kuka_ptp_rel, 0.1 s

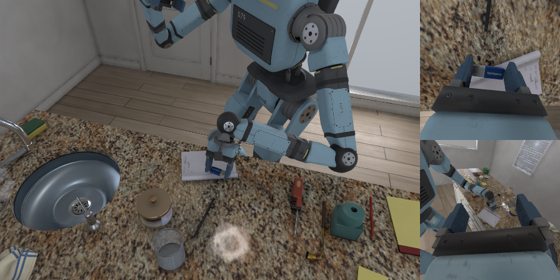R joints 48 24 -25 122 -73 64 -45, 447 -60 483, -15 99 -7, 91 17 38, 94. L joints 9 42 -22 122 -161 99 69, 490 379 69, 34 26 -90, 60 -80 0, 61. Torso joints 424. Camera 820 933 834, -34 -64 -69, -88 47 0

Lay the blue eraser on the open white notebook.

L: PTP_REL {A1 2.24, A2 -0.69, A3 -3.45, A4 -0.24, A5 -0.78, A6 2.59, A7 5.59}
L: GRIP(51.0)
